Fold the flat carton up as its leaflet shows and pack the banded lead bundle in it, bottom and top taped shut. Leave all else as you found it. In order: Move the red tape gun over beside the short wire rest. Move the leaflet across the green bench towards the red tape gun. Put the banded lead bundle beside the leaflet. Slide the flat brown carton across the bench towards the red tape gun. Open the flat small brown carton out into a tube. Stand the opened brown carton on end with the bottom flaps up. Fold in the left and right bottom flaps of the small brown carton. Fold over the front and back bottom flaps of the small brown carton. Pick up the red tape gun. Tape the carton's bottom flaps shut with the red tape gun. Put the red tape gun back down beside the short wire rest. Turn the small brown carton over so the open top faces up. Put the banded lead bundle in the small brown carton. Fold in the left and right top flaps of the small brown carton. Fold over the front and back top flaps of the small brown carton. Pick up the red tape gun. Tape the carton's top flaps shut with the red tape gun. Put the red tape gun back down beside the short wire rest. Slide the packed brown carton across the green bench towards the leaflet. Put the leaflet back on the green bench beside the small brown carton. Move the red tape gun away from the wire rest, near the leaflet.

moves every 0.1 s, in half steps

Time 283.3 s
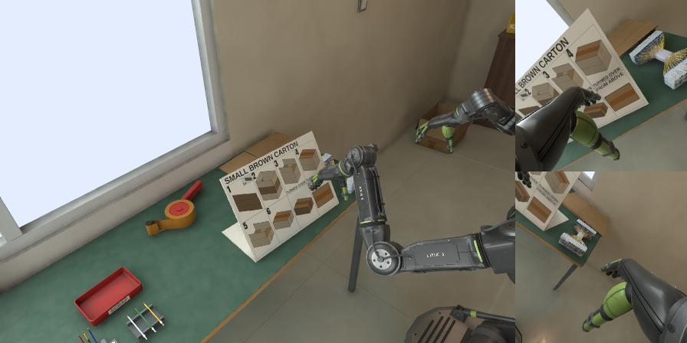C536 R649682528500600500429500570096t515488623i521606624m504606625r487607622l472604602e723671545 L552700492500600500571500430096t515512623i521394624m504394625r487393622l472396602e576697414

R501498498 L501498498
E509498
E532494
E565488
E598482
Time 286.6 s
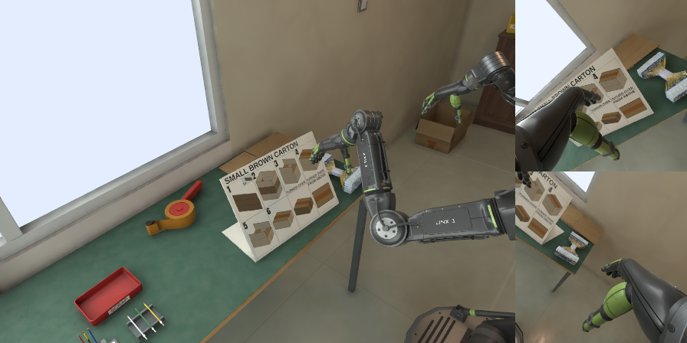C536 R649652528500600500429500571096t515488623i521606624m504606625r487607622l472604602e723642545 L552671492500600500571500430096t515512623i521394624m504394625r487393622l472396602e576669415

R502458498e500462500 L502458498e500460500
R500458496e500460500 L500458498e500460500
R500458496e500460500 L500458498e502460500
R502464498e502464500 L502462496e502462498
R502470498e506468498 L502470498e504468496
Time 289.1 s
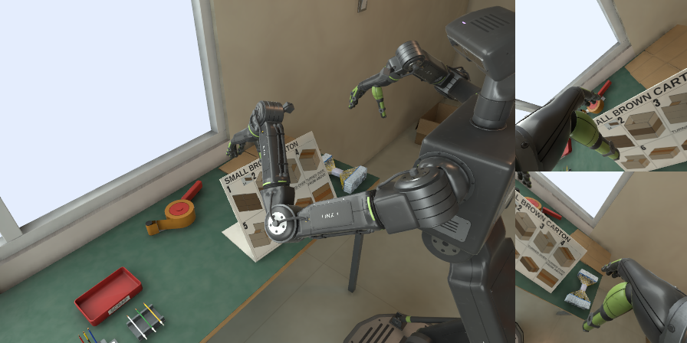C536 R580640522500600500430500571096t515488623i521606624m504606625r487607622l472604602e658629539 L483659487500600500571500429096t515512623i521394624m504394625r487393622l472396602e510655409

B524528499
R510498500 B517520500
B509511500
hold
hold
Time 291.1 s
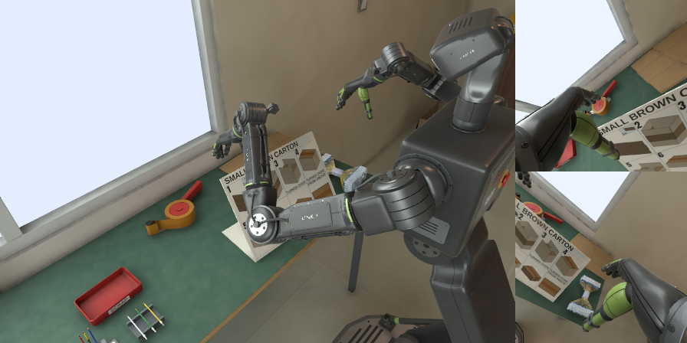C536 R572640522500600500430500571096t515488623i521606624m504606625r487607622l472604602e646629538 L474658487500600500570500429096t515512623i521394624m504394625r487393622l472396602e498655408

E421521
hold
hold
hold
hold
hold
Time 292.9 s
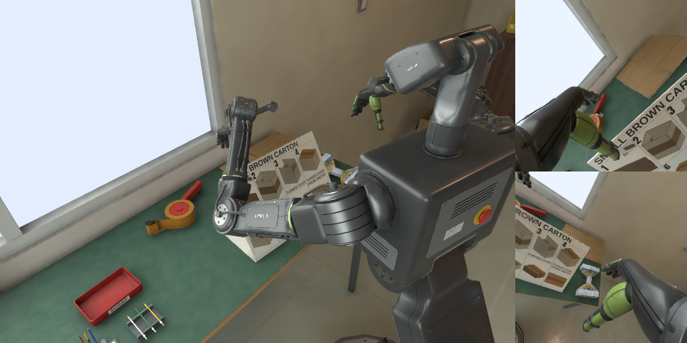C536 R578640506500600500452500587096t515488623i521606624m504606625r487607622l472604602e654629498 L475658498500600500549500413096t515512623i521394624m504394625r487393622l472396602e474655418

B499563424
B498562426
B498559430
B498553436
B499546444
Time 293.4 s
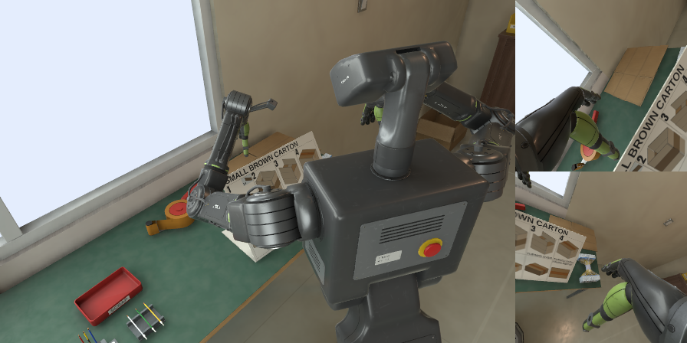C536 R579640487500600500479500598096t515488623i521606624m504606625r487607622l472604602e651629461 L479658510500600500521500402096t515512623i521394624m504394625r487393622l472396602e456655432

B498538453
B498530464
B499520476
B500510489
hold
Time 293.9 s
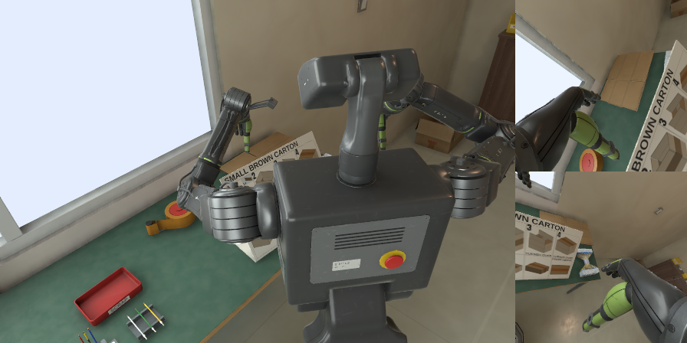C536 R578640480500600500491500600096t515488623i521606624m504606625r487607622l472604602e647629445 L481659515500600500509500400096t515512623i521394624m504394625r487393622l472396602e450655440

hold
hold
hold
hold
hold
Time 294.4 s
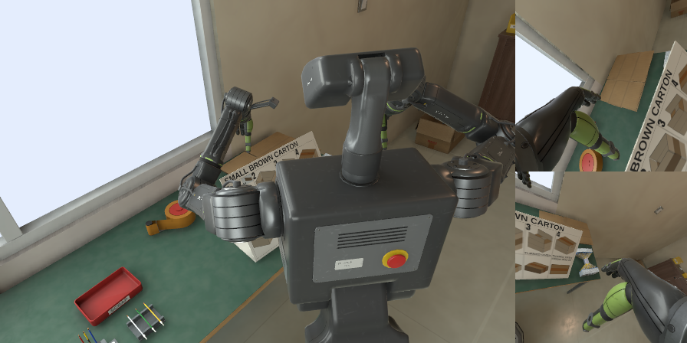C536 R579640480500600500491500600096t515488623i521606624m504606625r487607622l472604602e647629445 L482658515500600500509500400096t515512623i521394624m504394625r487393622l472396602e450655440

hold
hold
L477494512504486494500t500498501i500502501m500502500r500502500l500502501
L454492526507470489500t500489501i500512501m500512500r500512500l500509505
L443492529509464487500r500512500l500508504
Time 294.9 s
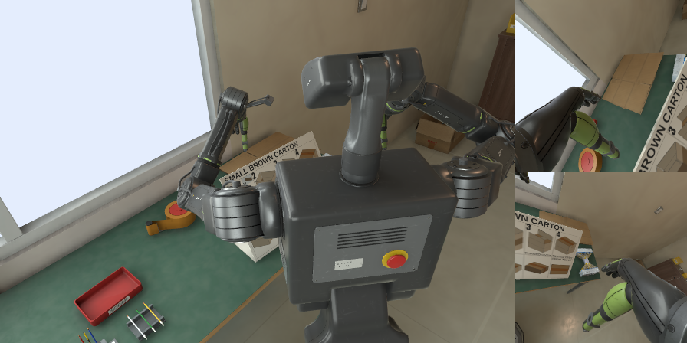C536 R579640480500600500491500600096t515488623i521606624m504606625r487607622l472604602e647629445 L477658518504600502520502402096t515508624i521399625m504397625r487397622l472399604e449655439

L444494528509466487500t500487500i500512500m500512500r500512500l501507503
L440500525509464487500t500488500i500511500m500512500r500512500l501511503
L438508521509464489500t500487500i500512500m500512500r500512500l500511502
L434514517511464489500t500493500i500505500m500510500r500510500l499504501
L433520513511466487500t500495500i500504500m500505500r500505500l499500499
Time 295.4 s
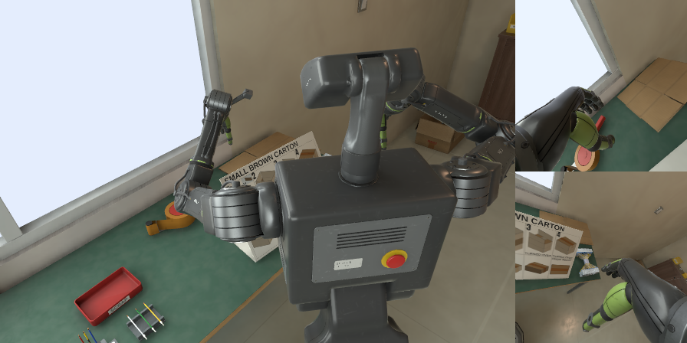C536 R579640480500600500491500600096t515488623i521606624m504606625r487607622l472604602e647629445 L463659525513598512548505413059t515490624i521417626m504416625r488416622l473416610e447657437

L429530508509466487500t500497500m500501500l500501499
L425536506509464489500t500489499i500507499m500501499
L423538504509464489500t500497500i500502500m500502500
L424538502509466487500t500501500m500501500
L424540500509466487500
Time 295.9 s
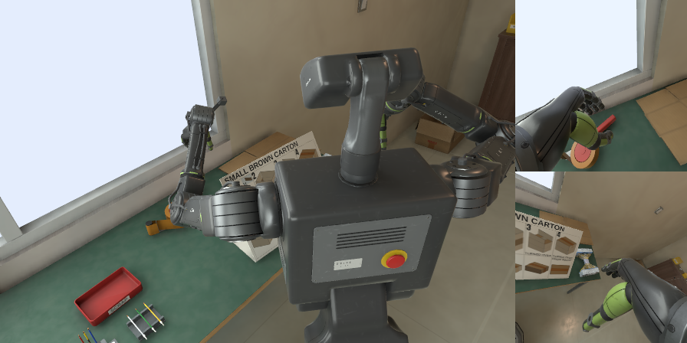C536 R579640480500600500491500600096t515488623i521606624m504606625r487607622l472604602e647629445 L441669528519594527577503436048t515484624i521421625m504420625r488419622l473417609e444662432

L424542500509466489500i500499500
L436534501509470491500
L452526502507476493500e495502494
L474512500
L490502497502496500500
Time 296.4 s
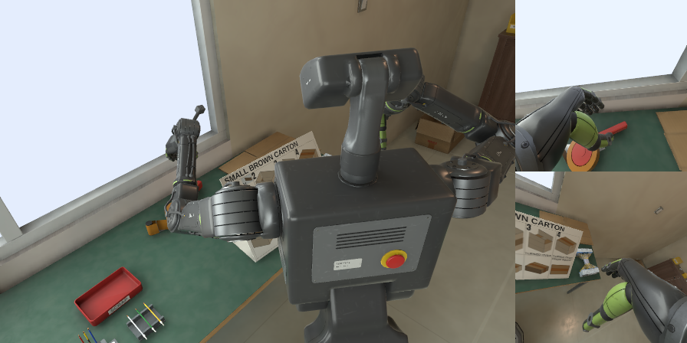C536 R579640480500600500491500600096t515488623i521606624m504606625r487607622l472604602e647629445 L425677529519591537590500456052t515486624i521420625m504420625r488419622l473417609e442664429

hold
L502498498500500500500
hold
hold
R500506498e500510500 L500506498e502508502
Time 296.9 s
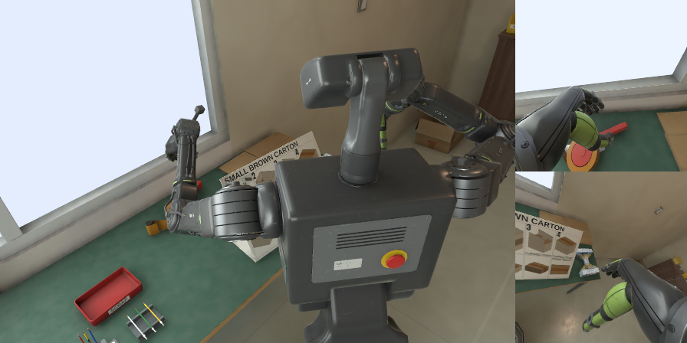C536 R579640480500600500491500600096t515488623i521606624m504606625r487607622l472604602e647629445 L425678529519591538590500456052t515486624i521420625m504420625r488419622l473417609e442664428

R500522498e500524500 L500520498e502522502
R500538496e500538500 L502538496e502536502
R500548496e502546498 L502546496e502544500
R500550498e502548498 L500548498e502546500
R502544498e500546500 L500544498e502544502
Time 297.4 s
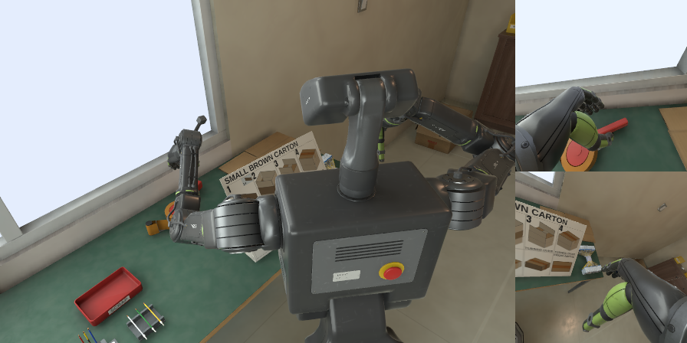C536 R579649480500600500491500600096t515488623i521606624m504606625r487607622l472604602e647639445 L426687529519591538590500456052t515486624i521420625m504420625r488419622l473417609e442674428

R502540498e500546500 L500542498e502542502
R500538498e498542500 L500538498e502540502
R500538498e498540502 L500536498e502538502
R500530498e498536504 L500530498e500536504
R500516498e496524506 L500514498e500526506
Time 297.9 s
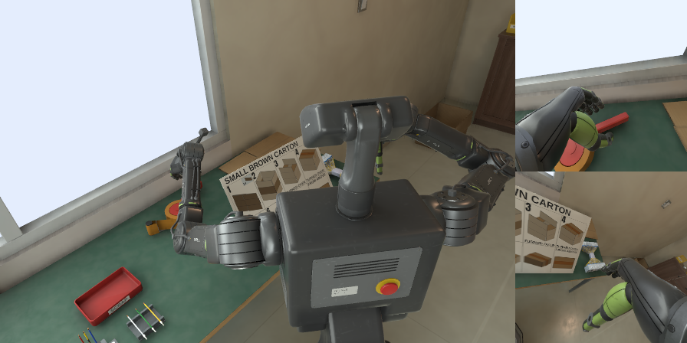C536 R579662480500600500491500600096t515488623i521606624m504606625r487607622l472604602e647650445 L425699529519591538590500456052t515486624i521420625m504420625r488419622l473417609e443685428

Le500510504
L500496498
R500498498
hold
hold
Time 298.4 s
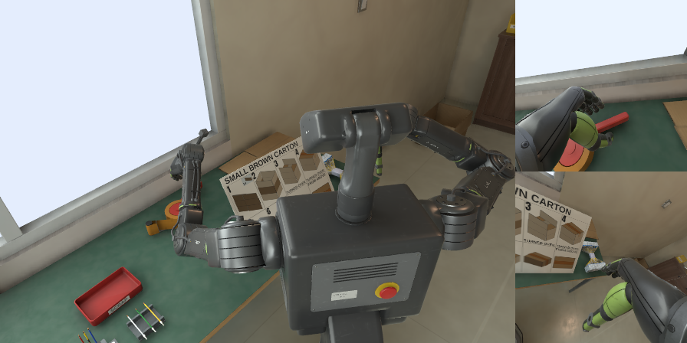C536 R579662480500600500491500600096t515488623i521606624m504606625r487607622l472604602e647651445 L425700529518591538590500456052t515486624i521420625m504420625r488419622l473417609e442686429

L495518508
L490544523500498500500
L488562529
L488566529
L488568521502498500500
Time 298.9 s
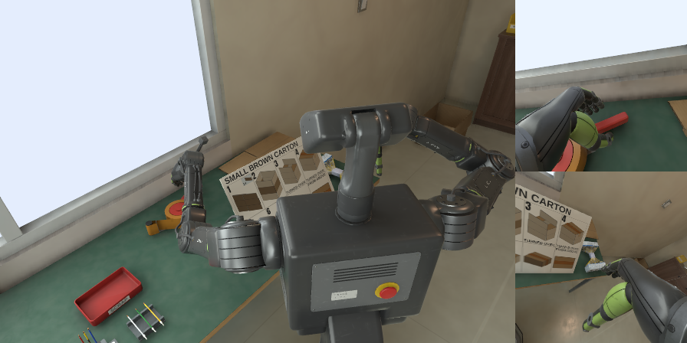C536 R579662480500600500491500600096t515488623i521606624m504606625r487607622l472604602e647651445 L423712535518591537590500457052t515486624i521420625m504420625r488419622l473417609e445686431

L493570513
L496562506
L496544502
L498524500
hold
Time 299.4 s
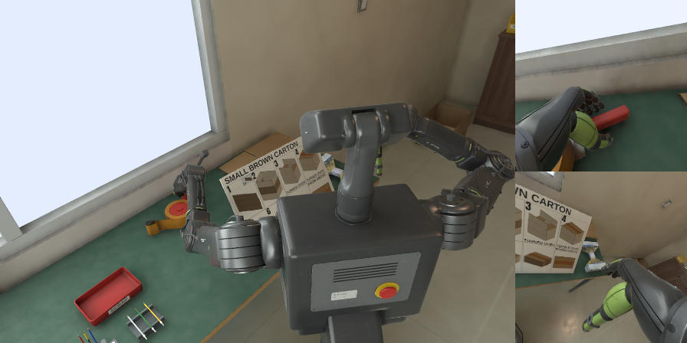C536 R579662480500600500491500600096t515488623i521606624m504606625r487607622l472604602e647651445 L421726537518591538590500457052t515486624i521420625m504420625r488419622l473417609e448687432

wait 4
L500494498
hold
hold
hold
Lt500495500i500505500m500505500r500505500l500505500
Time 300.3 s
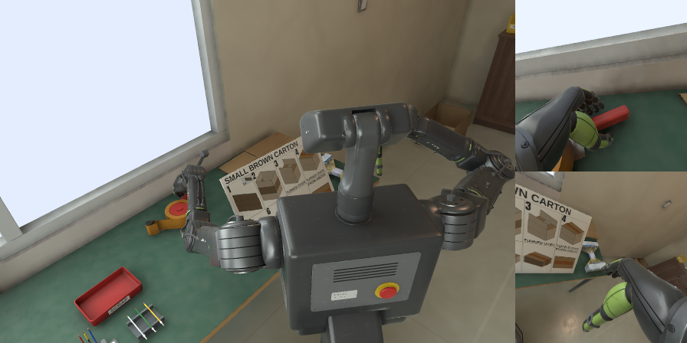C536 R579662480500600500491500600096t515488623i521606624m504606625r487607622l472604602e647651445 L421726537518591538590500457052t515486624i521420625m504420625r488419622l473417609e448687432

hold
Lt500495500i500505500m500505500r500505500l500505500
Lt500496500i500505500m500505500r500505500l500505500
Lt500496500i500505500m500505500r500505500l500505500
Li500505500m500505500r500505500l500505500
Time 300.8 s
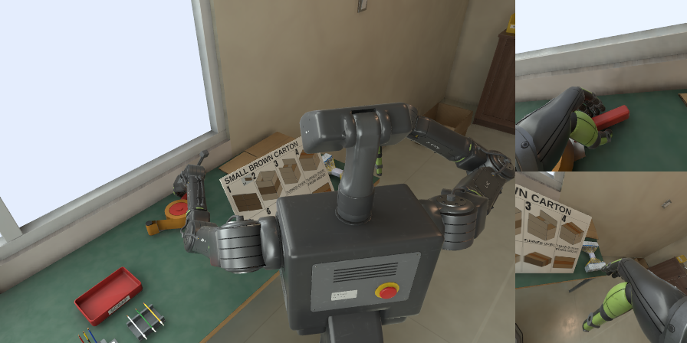C536 R579662480500600500491500600096t515488623i521606624m504606625r487607622l472604602e647651445 L421726537518591538590500457037t515480624i521428625m504428625r488427622l473425609e448687432

Lt500496500i500505500m500505500r500505500l500505500
Lt500496500i500505500m500505500r500505500l500505500
Lt500496500i500505500m500505500r500505500l500505500
Lt500496500i500505500m500505500r500505500l500505500
Lt500496500i500505500m500505500r500505500l500505500
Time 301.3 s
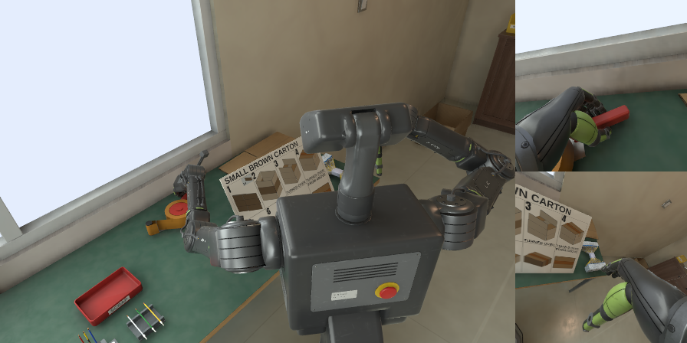C536 R579662480500600500491500600096t515488623i521606624m504606625r487607622l472604602e647651445 L421726537518591538590500457024t515474624i521435626m504435625r488434622l473433609e448687432

Lt500496500i500506500m500505500r500505500l500505500
Lt500496500i500506500m500505500r500505500l500505500
Lt500497499i500502499m500501499r500506500l500505500
Lt501485496i500506497m500502498
Lt502474491i499511495m500505497r500504499
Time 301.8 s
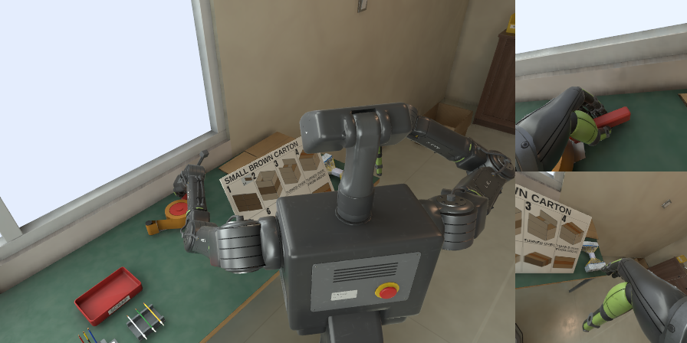C536 R579662480500600500491500600096t515488623i521606624m504606625r487607622l472604602e647651445 L421726537518591538590500457019t515473624i521440625m504439625r487440623l472440609e448687432

Lt503469488i499514495m500506497r501505498
Lr501506498l501502499
Li500515495m500507498
hold
Ll500501500
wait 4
L502498498
hold
hold
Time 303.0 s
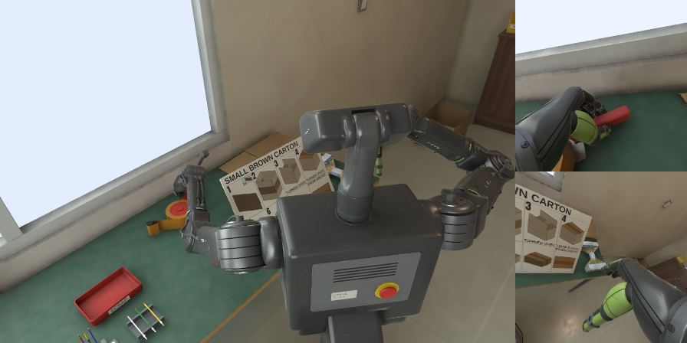C536 R579662480500600500491500600096t515488623i521606624m504606625r487607622l472604602e647651445 L421726537518591538590500457016t516471624i522440625m504439625r488440622l472440609e448687432

L497498462500514500500
L496496425500530500500
L495496411500536500500e437532407
L502496420500538498500
L512496431498540498500t500471489i498516494r500505498l500501500
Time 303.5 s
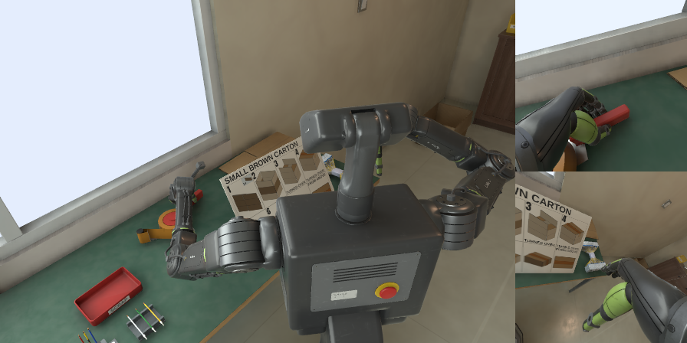C536 R579662480500600500491500600096t515488623i521606624m504606625r487607622l472604602e647651445 L421726523525591534580501440016t517471624i522439626m504440625r488441622l472441609e437694414

L517496439498540498500
L519494445500540500500
L520494445500540500500
L520496445500540498500
L518496447500540498500
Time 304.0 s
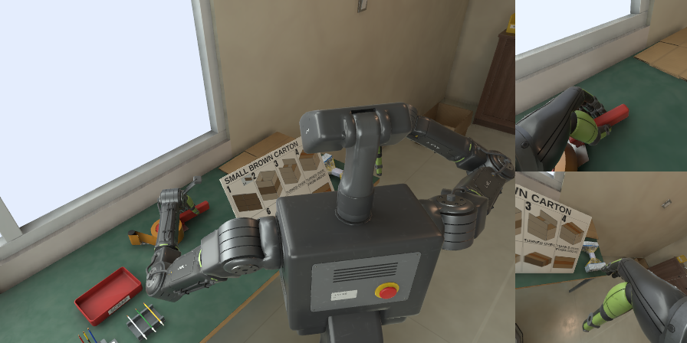C536 R579662480500600500491500600096t515488623i521606624m504606625r487607622l472604602e647651445 L427726507535591522553500415016t517471624i521439625m504440625r487442622l473442609e428693399

L516494447500540500500t499471489l500501500
L517494445500540500500
L515494445498540500500
L513494443498540500500
L509494441500540498500
